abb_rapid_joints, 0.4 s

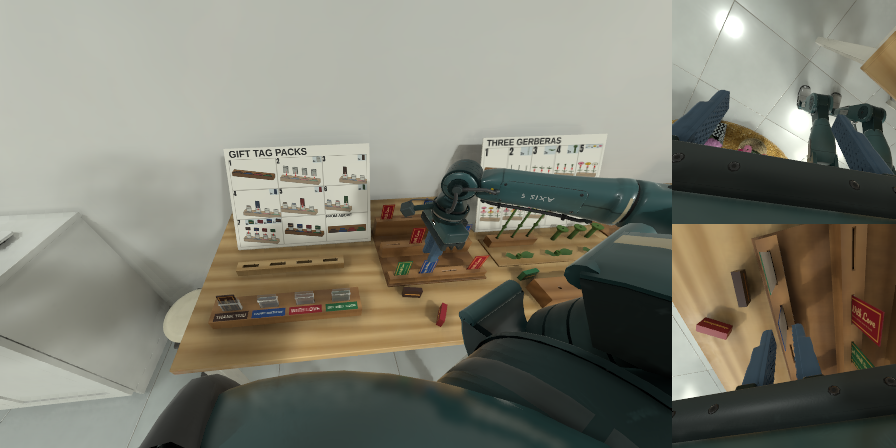R joints 105 95 -117 122 -97 81 -40, 314 -418 106, 0 0 -100, 93 -38 0, 19. L joints 85 85 -75 120 95 -99 36, 352 378 213, 0 0 -100, 0 -100 0, 110. Torso joints 378. Base. Head -28 42. Camera 103 -39 533, 65 -35 -67, -47 -88 0
T_ROB_R: MoveAbsJ [105.4,95.1,-116.6,122.2,-97.3,81.2,-39.9], vmax, fine, tool0;
T_ROB_R: g_MoveTo 19.0;
T_ROB_L: MoveAbsJ [85.0,84.5,-75.2,120.0,94.6,-98.5,35.8], vmax, fine, tool0;
T_ROB_L: g_MoveTo 110.0;
Set_torso [378.3];
Set_base [0.0,0.0,0.0];
Set_head [-28.1,42.1];

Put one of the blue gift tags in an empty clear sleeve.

T_ROB_R: MoveAbsJ [104.8,96.0,-116.6,121.4,-97.8,80.7,-41.4], vmax, fine, tool0;
T_ROB_L: MoveAbsJ [84.9,84.5,-75.2,120.0,94.5,-98.5,35.8], vmax, fine, tool0;
Set_base [-0.1,0.0,0.0];
